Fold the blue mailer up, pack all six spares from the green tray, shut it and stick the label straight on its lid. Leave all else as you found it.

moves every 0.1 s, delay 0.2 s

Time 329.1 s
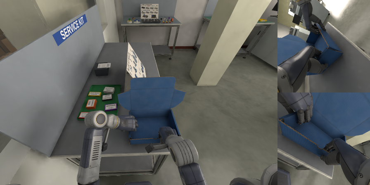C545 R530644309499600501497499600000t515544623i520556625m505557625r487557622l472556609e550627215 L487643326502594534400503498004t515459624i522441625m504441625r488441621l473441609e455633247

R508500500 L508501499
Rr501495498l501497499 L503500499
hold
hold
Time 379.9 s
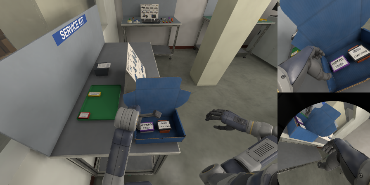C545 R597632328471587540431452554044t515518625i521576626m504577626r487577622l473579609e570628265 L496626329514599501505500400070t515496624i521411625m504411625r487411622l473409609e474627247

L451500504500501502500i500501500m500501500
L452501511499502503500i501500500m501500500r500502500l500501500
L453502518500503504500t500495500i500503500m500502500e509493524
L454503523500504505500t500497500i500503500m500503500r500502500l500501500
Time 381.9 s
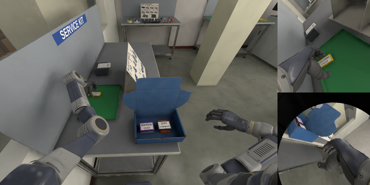C545 R598632328471587540431452554044t515518625i521576626m504577626r487577622l473579609e571628265 L419638394500600499495499400059t515490624i521416625m504416625r487414622l474417611e453600303

L500515506
L501512501
L501510499
L501508499
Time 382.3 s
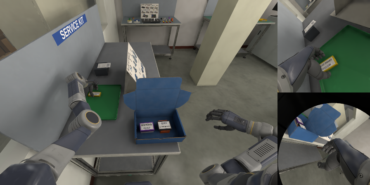C545 R598632328471587540431452554044t515518625i521576626m504577626r487577622l473579609e571628265 L416645401500600499495499400059t515490624i521416625m504416625r487414622l474417611e446596306

hold
L500501498
hold
hold
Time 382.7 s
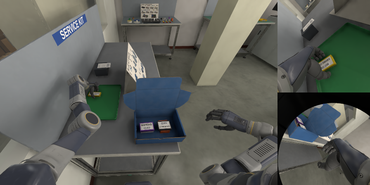C545 R598632328471587540431452554044t515518625i521576626m504577626r487577622l473579609e571628265 L416648401499600500495500400059t515490624i521416625m504416625r487414622l474417611e446597306

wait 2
L499499499t500495500i500505500m500505500r500505500l499497498
L498499499l499497498
Lt500495500i500505500m500505500r500505500l499497498
Lt500496500i500505500m500505500r500505500l499497498
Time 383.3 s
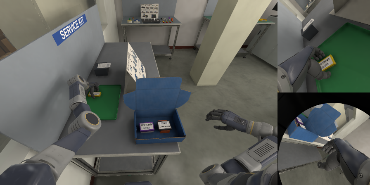C545 R598632328471587540431452554044t515518625i521576626m504577626r487577622l473579609e571628265 L416648401500600500495500400058t515489625i521417625m504417625r487416622l474417611e446597305

Lt500496500i500505500m500505500r500505500l499497498
Lt500496500i500505500m500505500r500506500l499495498
Lt500496500i500505500m500505500r500506500l499492498
Lt500496500i500505500m500505500r500506500
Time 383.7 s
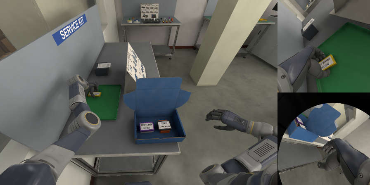C545 R598632328471587540431452554044t515518625i521576626m504577626r487577622l473579609e571628265 L416648401499600500495500400045t515483625i521424626m504424625r487423622l474417611e446597306

Lt500496500i500505500m500505500r500506500
Lt500498500i500502500m500501500r500506500
L500500499t500490498i500504499m500501499r500502499
Lt501483496i500507498m500502498r500503499
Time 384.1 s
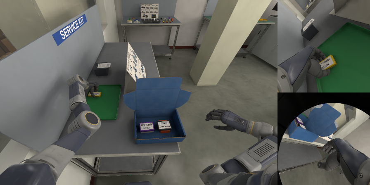C545 R598632328471587540431452554044t515518625i521576626m504577626r487577622l473579609e571628265 L416648401499600500495500400037t515481625i521429626m504429626r488429622l473410609e446597306

L500499499t501481496i500508498m500504499l500501500
L500495499t500482496i500510498m500505499r500503499
L501490498
L502486497500499499500l500502500
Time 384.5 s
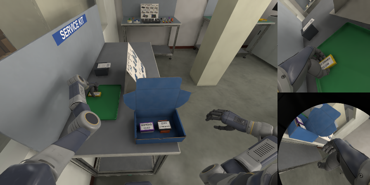C545 R598632328471587540431452554044t515518625i521576626m504577626r487577622l473579609e571628265 L416648401499600500495500400035t516479624i521429625m504429625r487430622l473410609e446597306

L503483494
L506480487e515502498
L510479479t499483496i499510498l500501500
L514478471
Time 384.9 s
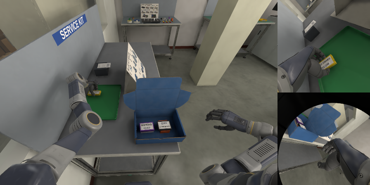C545 R598632328471587540431452554044t515518625i521576626m504577626r487577622l473579609e571628265 L417643400500600500496500400035t516479624i521429625m504430625r487430622l473413609e448597306

L517479465
L520484460499500500500l500502500
L521488458
L523491456499499500500
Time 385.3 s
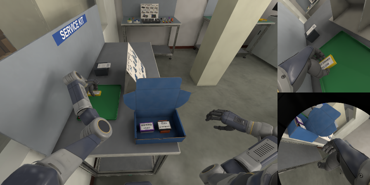C545 R598632328471587540431452554044t515518625i521576626m504577626r487577622l473579609e571628265 L423634389500600500496500400035t516479624i521429625m504430625r487430622l473414609e458603300

L525492454e521520471
L526493453l500502500e519518470
L526492454499499499500
L526492454
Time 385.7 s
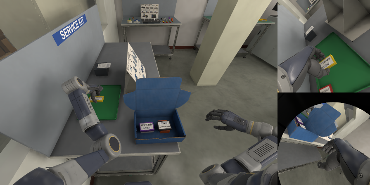C545 R598632328471587540431452554044t515518625i521576626m504577626r487577622l473579609e571628265 L433629370500600500497500400035t516479624i521429625m504430625r487430622l472415609e468613287

L527492454
L530494459499499500500l500502500
L535496465
L540498469499498499500
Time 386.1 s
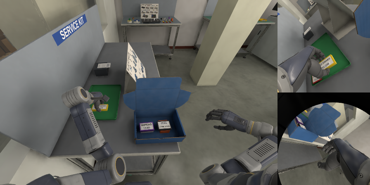C545 R598632328471587540431452554044t515518625i521576626m504577626r487577622l473579609e571628265 L445625350500600501498501400035t516479624i521429625m504430625r487430622l472417609e472621272

L543499471e501508469
L545500475499499500500t498483497l500502500
L547500479499499500500
L549500486499498500500
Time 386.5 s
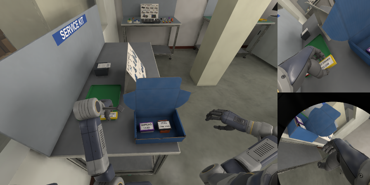C545 R598632328471587540431452554044t515518625i521576626m504577626r487577622l473579609e571628265 L462624336500600500501500400035t516479624i521429625m504430625r487430622l472419609e472627257

L550500493
L550500498500499499500t500483496i500509498r501502500l500502500
L549501501500498499500e520491498
L547503502e521490498
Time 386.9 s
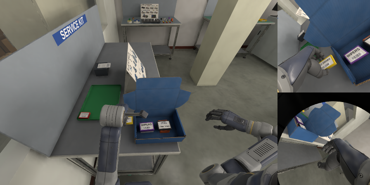C545 R597632328471587540431452554044t515518625i521576626m504577626r487577622l473579609e571628266 L484624330500600499503499400035t514479625i521430625m504430625r487430622l472421609e473627250

L544506501500499500500r500503499l500502500
L535511501
L526516501
L516519501t501483496l500502500
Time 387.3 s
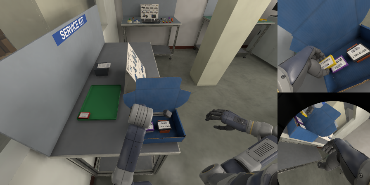C545 R597632328471587540431452554044t515518625i521576626m504577626r487577622l473579609e570628265 L505626330500600499505499400035t514479625i521430625m504429625r488430622l472423609e481623249

L509519500
L504515499
L500511498
L499507498l500502500
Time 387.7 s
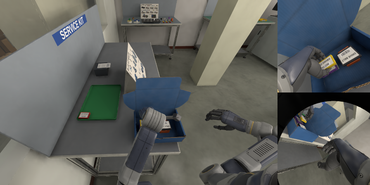C545 R597632328471587540431452554044t515518625i521576626m504577626r487577622l473579609e570628265 L514634331500600499506499400034t515479624i521430625m504429625r487430622l472425609e481624248

L499505499
L499503499
L499501499500499500500
L499499499
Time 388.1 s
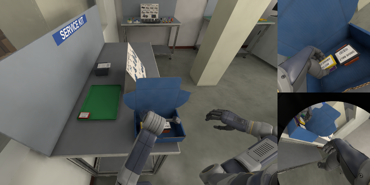C545 R597632328471587540431452554044t515518625i521576626m504577626r487577622l473579609e571628265 L514638331500600499505499400034t515479624i521430625m504429625r487430622l472427609e478625247

hold
hold
L497500498501501500500
L495502497t500487497i500507498m500504499r500502500l500501500
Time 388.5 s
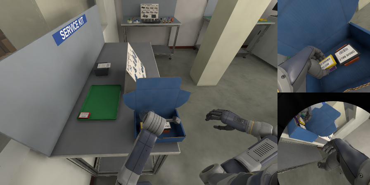C545 R597632328471587540431452554044t515518625i521576626m504577626r487577622l473579609e570628265 L514638331500600499506499400034t515479624i521430625m504429625r487430622l472427609e478625247

Lt500496500i500502500m500501500r500501500
Lt500501500i500499500m500499500r500499500l500499500
Lt500502500i500498500m500498500r500498500l500497500
Lt500503500i500497500m500497500r500496500l500495500
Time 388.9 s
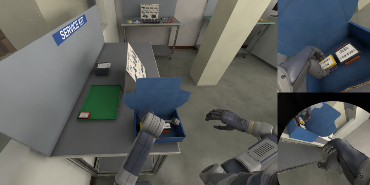C545 R597632328471587540431452554044t515518625i521576626m504577626r487577622l473579609e571628266 L513639330500600500505500400036t515480625i521429626m504429625r487430622l472428609e477626246

Lt500504500i500496500m500496500r500495500l500495500
Lt500510500i500488500m500488500r500487500l500488500
Lt500508500i500490500m500490500r500489500
hold
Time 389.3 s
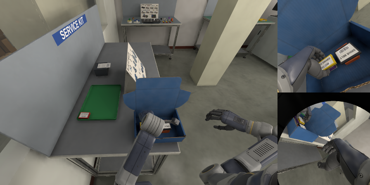C545 R597632328471587540431452554044t515518625i521576626m504577626r487577622l473579609e571628265 L513639330500600500505500400044t515484625i521425626m504425625r487425622l472422609e477626246

Ll501498500
hold
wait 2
L498493499
L497486499
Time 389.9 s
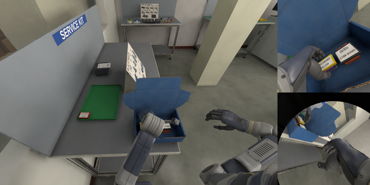C545 R597632328471587540431452554044t515518625i521576626m504577626r487577622l473579609e571628265 L513639330500600500505500400060t515491625i521416626m504416625r487415622l473413609e477626246

L494479499
L488474500
L476476500
L464482499e498501502
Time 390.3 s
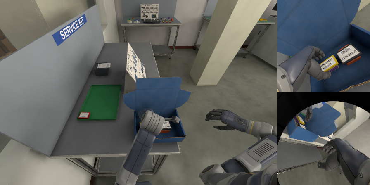C545 R597632328471587540431452554044t515518625i521576626m504577626r487577622l473579609e571628265 L512634330500600500505500400060t515491625i521416626m504416625r487415622l473413609e479625247

L454490497e490505499
L450496495e483509498
L450498495e481509499
L451498496e484507501
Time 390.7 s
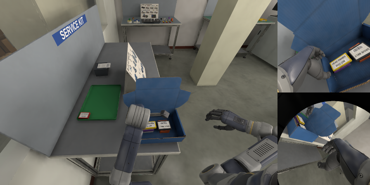C545 R597632328471587540431452554044t515518625i521576626m504577626r487577622l473579609e570628265 L498626330500600500505500400060t515491625i521416626m504416625r487415622l473413609e478625249

L451499499e486505503
L451501503500501500500m500499500e489504505
L450503507500502500500i500499500e493502509
L450504511500503500500e497499515
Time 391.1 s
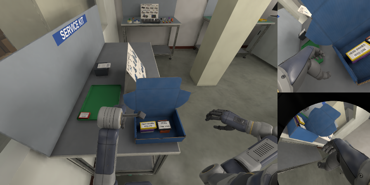C545 R597632328471587540431452554044t515518625i521576626m504577626r487577622l473579609e571628265 L476625329500600500505500400060t515491625i521416626m504416625r487415622l473413609e470629249

L451503513500503500500e500497521
L452502514501503500500e501494526
L452503516501503501500
L453504518500502501500
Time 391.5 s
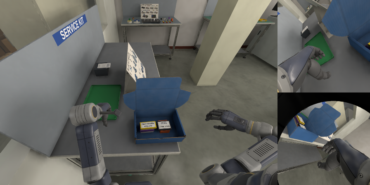C545 R598632328471587540431452554044t515518625i521576626m504577626r487577622l473579609e571628266 L455627334501600500501500400061t515491625i521415626m504415625r487415622l473413609e469628256

L454508520500501500500
L456512522
L459513522
L463513520
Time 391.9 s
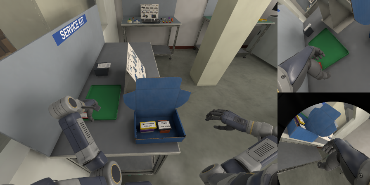C545 R598632328471587540431452554044t515518625i521576626m504577626r487577622l473579609e571628265 L434629343500600499498499400061t515491625i521415626m504415625r487415622l473413609e467624270

L471514515t500501500e492493516
L479516511
L486517508
L490515506
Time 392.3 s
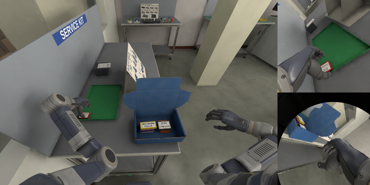C545 R598632328471587540431452554044t515518625i521576626m504577626r487577622l473579609e571628265 L418635352501600500498500400061t515491625i521415626m504415625r487415622l473413609e463620280

L494512504
L495509502
L497505501
hold
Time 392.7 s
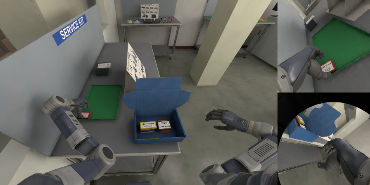C545 R598632328471587540431452554044t515518625i521576626m504577626r487577622l473579609e571628265 L413642355500600500498500400062t515492625i521415626m504415625r487415622l473413609e460620281

hold
hold
L500500499
L500501499
L500502499
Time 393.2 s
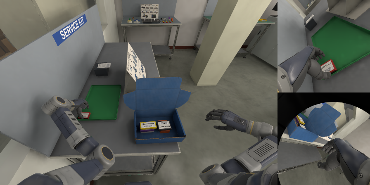C545 R598632328471587540431452554044t515518625i521576626m504577626r487577622l473579609e571628265 L413643356500600500498500400062t515492625i521415626m504415625r487415622l473413609e460620281

L500503498
L501502499
L501502499
L500502499
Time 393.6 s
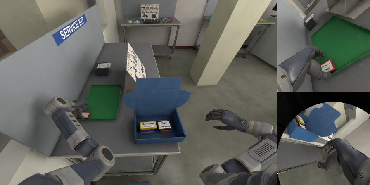C545 R598632328471587540431452554044t515518625i521576626m504577626r487577622l473579609e571628265 L413645355500600500498500400062t515492625i521415626m504415625r487415622l473413609e460621280

L499502499
L499502499
L500503499
L501503499
